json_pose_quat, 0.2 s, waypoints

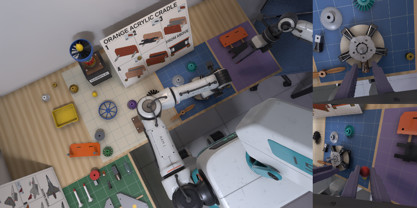R 419 -273 126, -1 50 -87, 1 -87 -50, 25. L 344 -80 60, 0 0 -100, 1 -100 0, 36. Base. Camera 228 259 1124, 17 -9 -98, -45 -89 0
{"right": {"position": [0.419, -0.273, 0.126], "rotation": [0.257, -0.967, -0.008, 0.001], "gripper": 0.025}, "left": {"position": [0.344, -0.080, 0.060], "rotation": [0.000, 1.000, 0.006, 0.000], "gripper": 0.036}, "base": [0.000, 0.000, 0.000]}

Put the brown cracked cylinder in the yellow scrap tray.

{"right": {"gripper": 0.000}, "left": {"position": [0.344, -0.080, 0.048], "rotation": [0.001, 1.000, 0.005, 0.001]}, "base": [-0.001, 0.000, 0.000]}
